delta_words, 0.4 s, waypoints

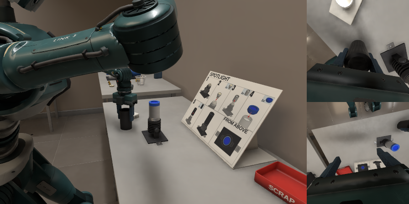R -8 87 577, 0 100 0, -33 0 94, 110. L -134 363 900, 0 100 0, 89 0 -46, 58. Base. Camera 419, 0 30 95, 100 0 0

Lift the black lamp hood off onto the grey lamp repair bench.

R right 0 L right 0 tipaway 0 open 14 B500500500
